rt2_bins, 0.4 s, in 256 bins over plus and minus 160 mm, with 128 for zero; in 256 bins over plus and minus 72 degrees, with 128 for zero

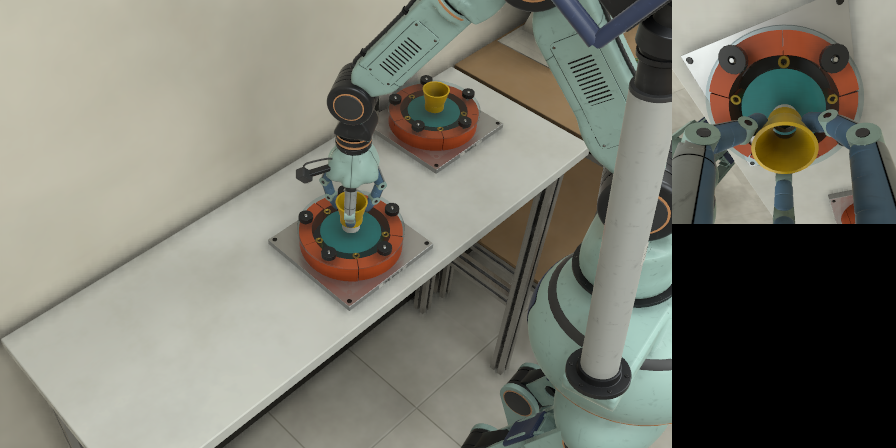R 400 138 936, 0 0 -100, 54 -84 0, 39, tips 0 -27 146, 24 14 146, -24 13 146. Base. Camera -186 945 1932, 42 -55 -72, -79 -61 1

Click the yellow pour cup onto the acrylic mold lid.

0 128 127 126 128 128 128 213 128 128 128 128 128 128 128 128 128 128 128 128
